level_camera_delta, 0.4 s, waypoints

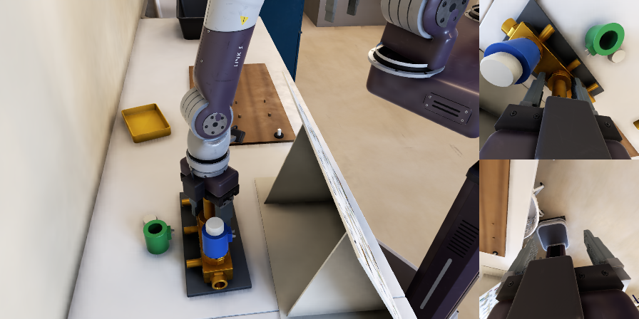R 311 355 1150, 0 100 0, 77 0 64, 94. L -43 514 473, 0 100 0, -74 0 67, 54. Base. Camera 571, 1 63 78, 100 -2 0

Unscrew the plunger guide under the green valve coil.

R500500500500500500500 L500500500500601500500 B501500500
